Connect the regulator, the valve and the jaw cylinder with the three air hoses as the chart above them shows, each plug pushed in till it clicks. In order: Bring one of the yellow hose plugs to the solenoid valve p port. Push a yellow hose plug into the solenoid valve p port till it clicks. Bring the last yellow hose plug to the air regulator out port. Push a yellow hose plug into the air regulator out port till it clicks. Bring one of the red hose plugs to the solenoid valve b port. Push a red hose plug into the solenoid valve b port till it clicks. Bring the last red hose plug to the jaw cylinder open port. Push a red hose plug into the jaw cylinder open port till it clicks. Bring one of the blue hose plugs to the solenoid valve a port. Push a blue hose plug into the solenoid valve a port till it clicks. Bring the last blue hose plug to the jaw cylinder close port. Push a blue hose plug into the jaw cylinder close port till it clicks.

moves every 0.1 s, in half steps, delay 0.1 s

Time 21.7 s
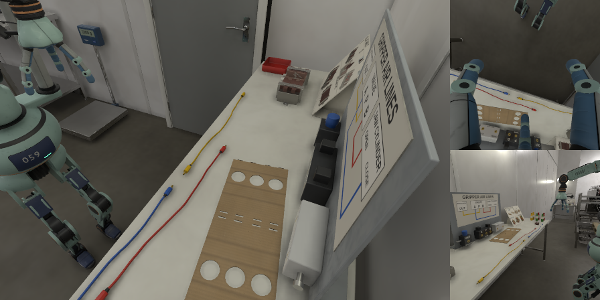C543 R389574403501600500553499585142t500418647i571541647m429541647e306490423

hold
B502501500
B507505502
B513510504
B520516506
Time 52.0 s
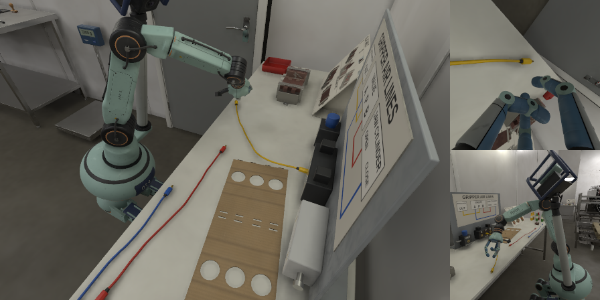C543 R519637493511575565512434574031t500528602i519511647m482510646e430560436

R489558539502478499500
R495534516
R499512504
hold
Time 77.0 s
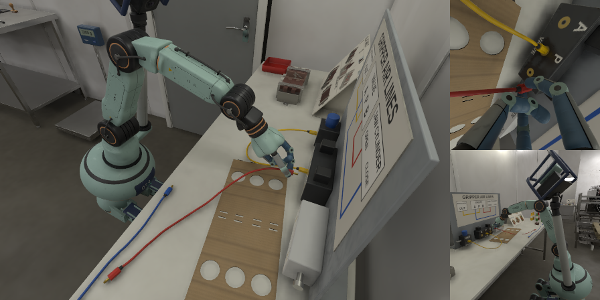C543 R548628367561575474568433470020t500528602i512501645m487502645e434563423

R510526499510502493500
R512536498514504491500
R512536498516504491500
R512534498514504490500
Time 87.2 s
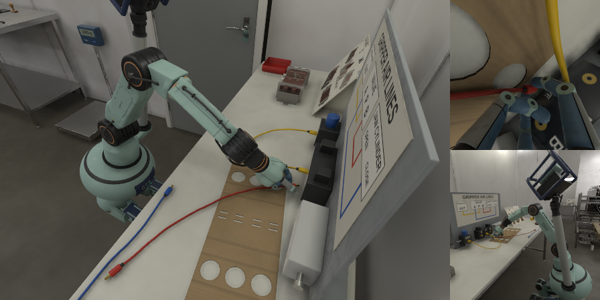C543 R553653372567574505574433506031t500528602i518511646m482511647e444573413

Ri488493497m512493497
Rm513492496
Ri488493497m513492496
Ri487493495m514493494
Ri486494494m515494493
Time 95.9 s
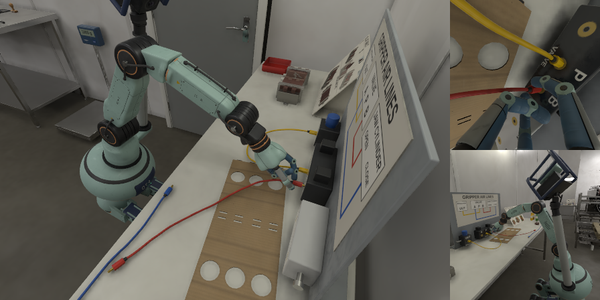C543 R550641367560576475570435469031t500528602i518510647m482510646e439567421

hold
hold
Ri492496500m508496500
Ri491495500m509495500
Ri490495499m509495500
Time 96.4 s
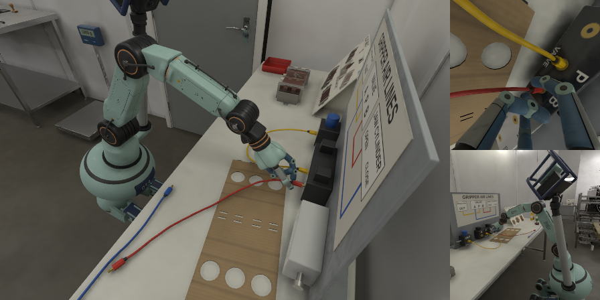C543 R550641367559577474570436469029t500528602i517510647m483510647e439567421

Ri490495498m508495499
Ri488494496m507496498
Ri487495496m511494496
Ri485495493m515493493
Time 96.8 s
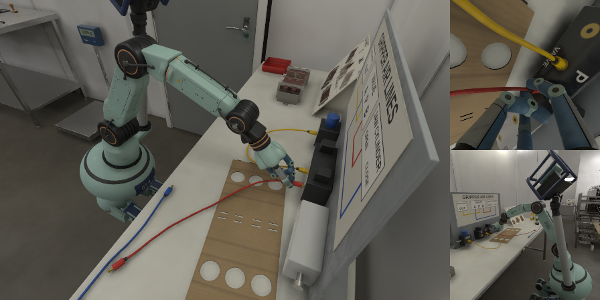C543 R550641367559577474570436469018t500528602i510504648m489505648e439567421

Rt500500499i482495491m517494492
Rt500500498i480496489m519494489
Ri479498489m520496489
Ri479499489m521497489
hold
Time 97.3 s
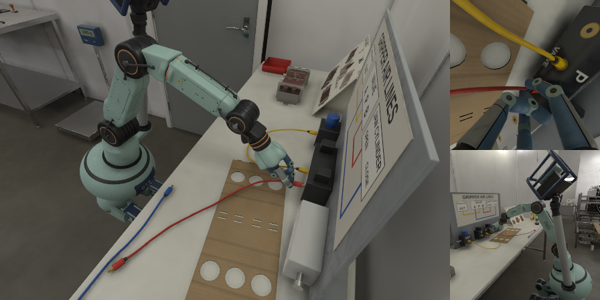C543 R550641367559577474570436469016t500528600i509503648m491504648e439567421

R500500500
R504498499
R510494497
R515492493t500500502i495500497m505499497
R520494492i492502495m509500495
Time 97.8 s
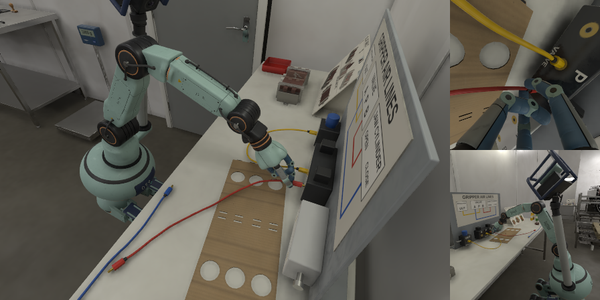C543 R551640367559577475570436469015t500528601i509501647m491501647e440567421

R522498491t500500499i489506495m511504495
R522500491i486509494m514508494
R519498492i486508496m514508495
R517494493i486508498m514508497
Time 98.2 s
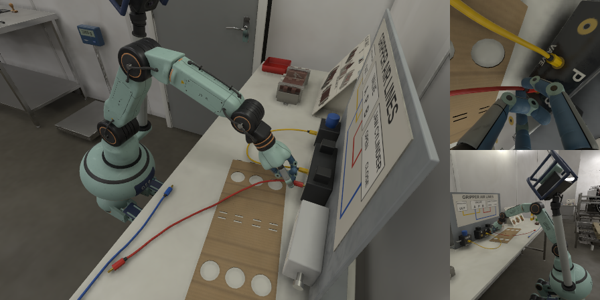C543 R553640366558577475571437469016t500528600i510496643m491496643e442569420

R513500494
R509502495
R498502501
R489502504
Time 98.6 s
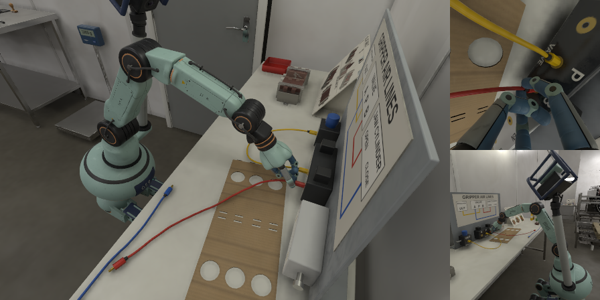C543 R553640366559577475571436469015t500528600i509497645m491497645e442569420

R490500503
R496500501
hold
hold
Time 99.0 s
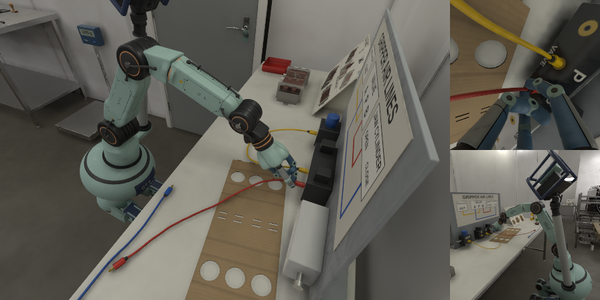C543 R552640367559577474570436469016t500528600i509504647m491504647e440568420

Ri508505500m492505500
hold
Rt500500501i508504499m492505499
Ri509505499m491505500
Rt500500502i504503500m496502500
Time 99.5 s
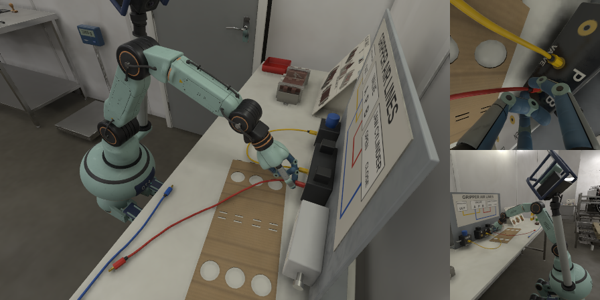C543 R552640367559577474570436469026t500528600i516507647m485508647e440568420

Ri501502501m499501501
hold
Ri498500500
Rm501500500
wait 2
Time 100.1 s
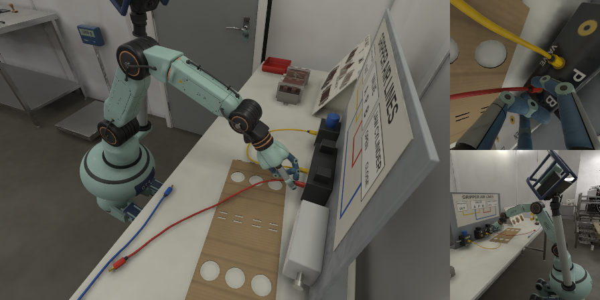C543 R552640367559577474570436469031t500528602i518510647m482510647e440568420

hold
R472480498500506500500
R442462495500512500500
R412456485500528500500
R396464474500542500500
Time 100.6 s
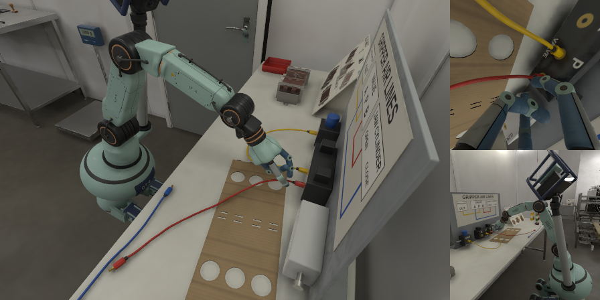C543 R544635366557576471568435465031t500528602i518510647m482510647e435564423

R387474459498552501500
R387486451498556501500
R392498449498558501500
R392502448498560501500
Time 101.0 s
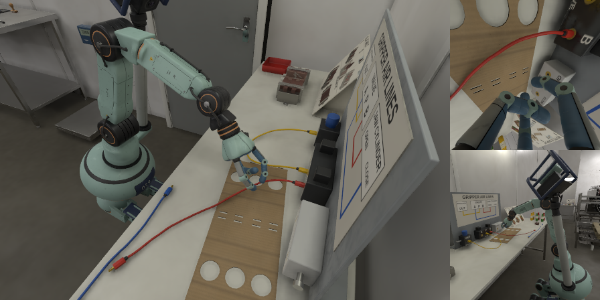C543 R519630356543576451549435442031t500528602i518510647m482510647e422558429

R396502446498560501500
R400502447499560502500
R402502446499560502500
R403502448498560501500
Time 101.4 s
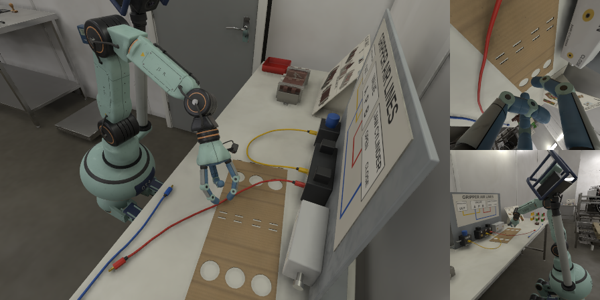C543 R497630344519576437520435427031t500528602i518510647m482510647e417556432

R403504448498560501500
R402504446499558502500
R399502445499558502500
R397504444499560502500
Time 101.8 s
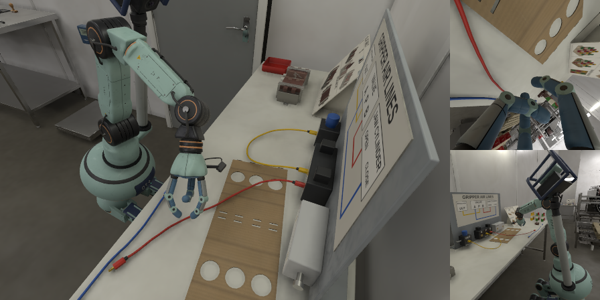C543 R475631333491576435488434425031t500528602i518510647m482510647e419557430

R394508443499560502500
R392516441499558502500
R399536445497554503500
R409556450497550503500
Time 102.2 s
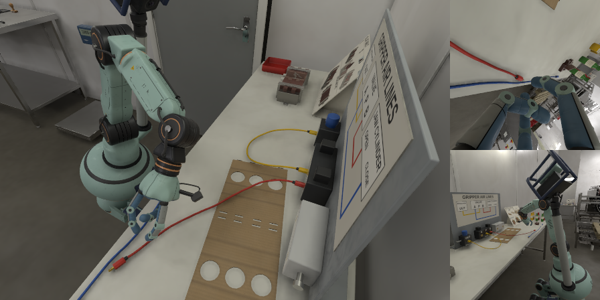C543 R451634321465575444459434437031t500528602i518510647m482510647e423559423

R437564465499536502500
R465558481501522502500
R483536493
R495514497498504501500
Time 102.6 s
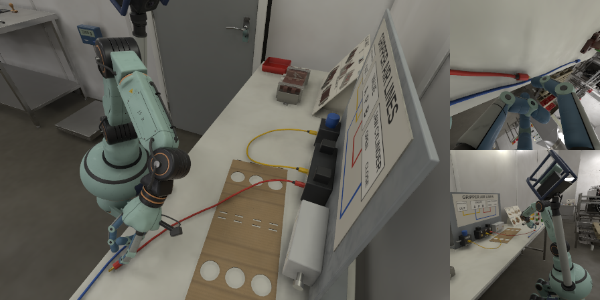C543 R439646314452575454446433448031t500528602i518510647m482510647e428564412

hold
R500500500500500500500
hold
hold
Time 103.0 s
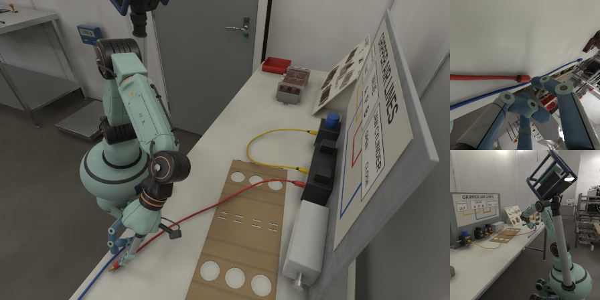C543 R439647314451574454446433449031t500528602i518510647m482510647e429565411

hold
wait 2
R497512497500502500500
R496524493
R496530493500502500500
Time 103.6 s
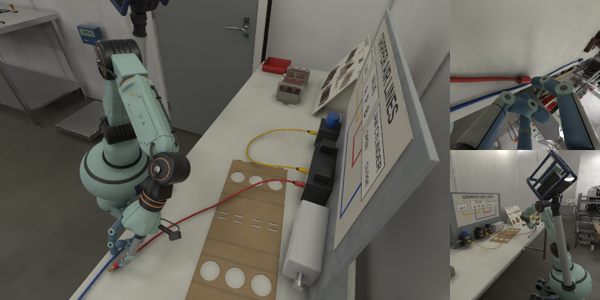C543 R438648314451574454445433449031t500528602i518510647m482510647e429565411

R498526499500502500500
R500516500
hold
hold
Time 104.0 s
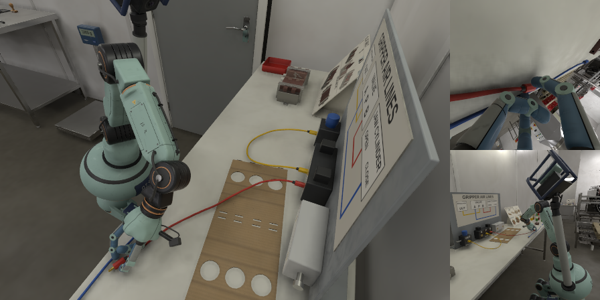C543 R438653313451574455445433450031t500528602i518510647m482510647e430567408

hold
Ri487493496m513493496
Rm514492495
Ri487493496m514492495
Ri486493494m515493493
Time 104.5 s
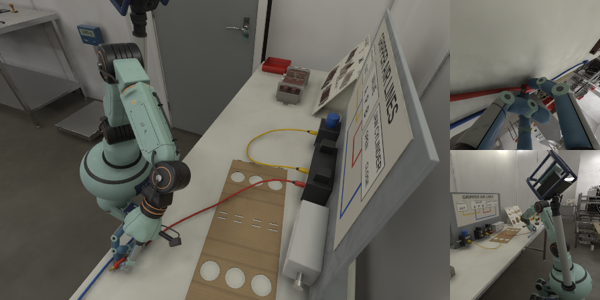C543 R438653313451574455445433450022t500528602i513506646m487506646e430567408

Ri485494493m516494492
Ri485495493
Rm515496492
Rt500500499m515496493
hold
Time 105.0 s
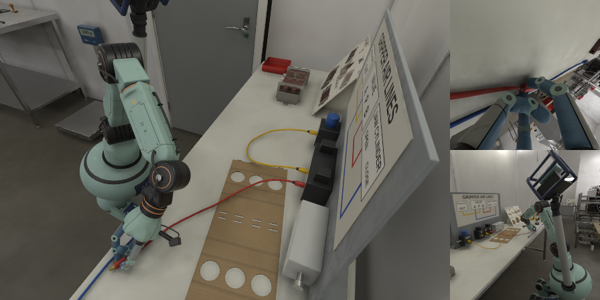C543 R438652313451574455445433450021t500528602i513505646m487504646e430567409

hold
R509476503
R521446506500498500500
R533422511500482500500
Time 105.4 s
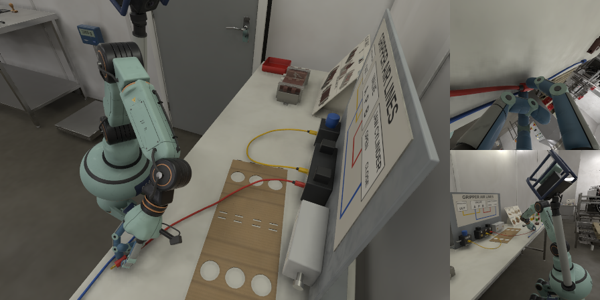C543 R440649314451574455445433450020t500528601i513503646m488503646e430566409

R542418514500464500500
R551422518500454500500
R558436520500452500500
R565454522500454500500
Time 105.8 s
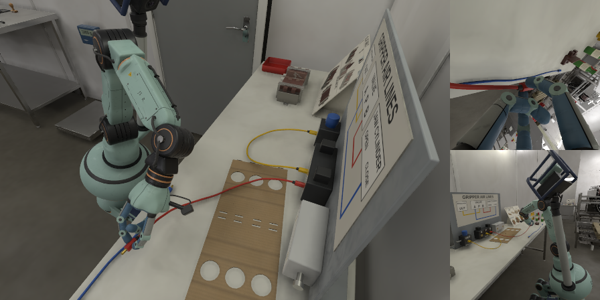C543 R450632317464574443460433437020t500528601i513502646m488503646e425561419

R570468524500452500500
R573482526502452499500
R573492526502454499500
R570498524500454500500
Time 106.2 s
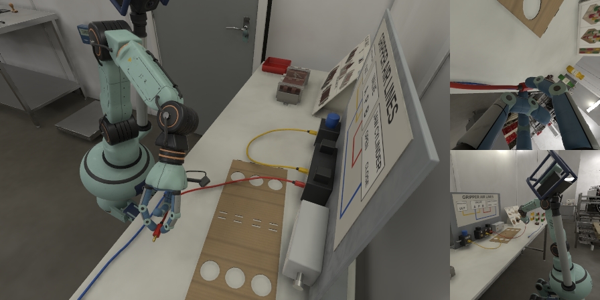C543 R465626322486574434485433427020t500528601i513502646m488503646e420558427

R568500525500454500500
R570500524501452498500t500500501
R570500524501452498500
R568500523502452499500
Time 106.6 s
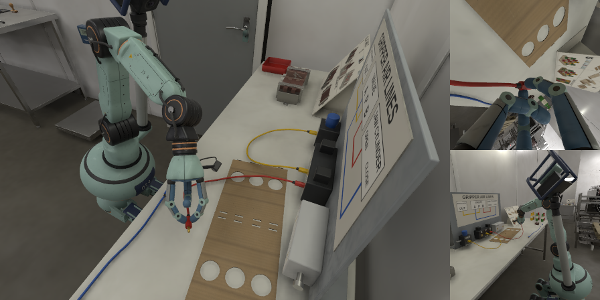C543 R481626328509574433511433427018t500528602i511501645m489503645e418557430

R570500524502452499500
R570500522501454498500t500500499
R572500524499452498500t500500498
R574502523500452500500
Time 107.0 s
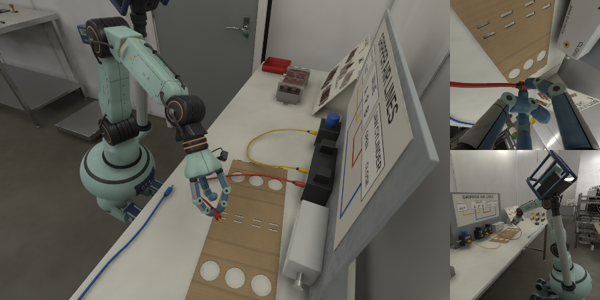C543 R497626333531574441535433435018t500528602i511501645m489503645e418557430

R576502523502452499500
R579502520502452499500t500500501
R581504517501454498500
R554504511501470498500t500500502
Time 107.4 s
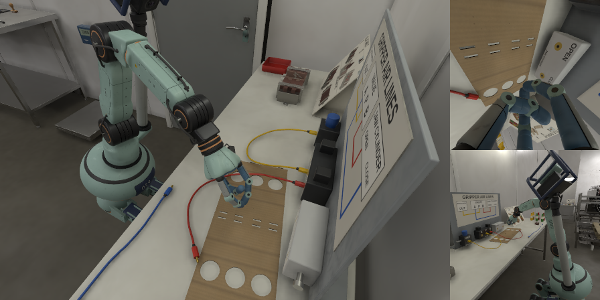C543 R514626338549574455556433451011t500528601i506501643m494502643e422558426

hold
hold
hold
R502502499t500500498
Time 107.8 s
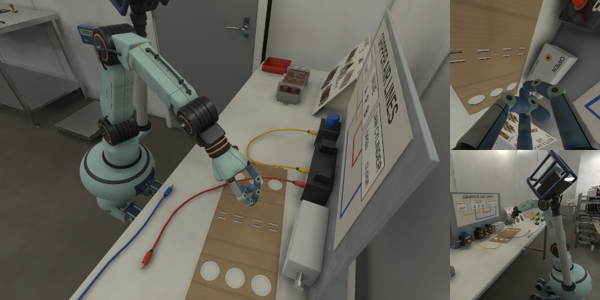C543 R519626339554574460560433456011t500528602i506501643m494502643e425560424

hold
R500500500
R500500500i501503503m499502503
Ri511509503m489508503
Rt500500501
